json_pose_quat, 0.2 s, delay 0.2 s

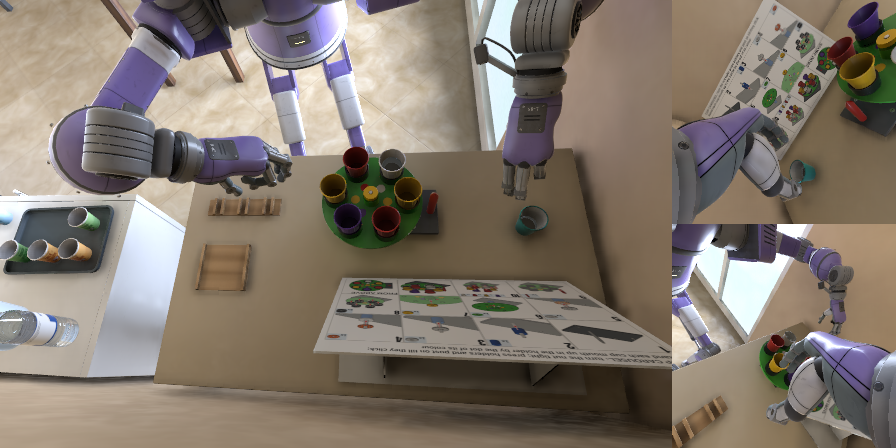R 461 -117 213, 0 0 -100, -17 99 0, 60, tips 15 9 124, 24 84 126, 6 84 125, -10 40 66. L 531 311 155, 13 27 -95, -87 49 2, 60, tips 15 -9 124, 24 -84 125, 7 -84 125, -10 -40 66. Camera 782 16 721, -39 -4 -92, 20 97 -13
{"right": {"position": [0.461, -0.117, 0.213], "rotation": [0.001, 0.086, -0.996, 0.000], "gripper": 0.060, "thumb": [0.015, 0.009, 0.124], "index": [0.024, 0.084, 0.126], "middle": [0.006, 0.084, 0.125], "ring": [-0.010, 0.040, 0.066]}, "left": {"position": [0.531, 0.311, 0.155], "rotation": [0.126, -0.496, 0.855, 0.087], "gripper": 0.060, "thumb": [0.015, -0.009, 0.124], "index": [0.024, -0.084, 0.125], "middle": [0.007, -0.084, 0.125], "ring": [-0.010, -0.040, 0.066]}}

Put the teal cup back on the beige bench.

{"done": true}
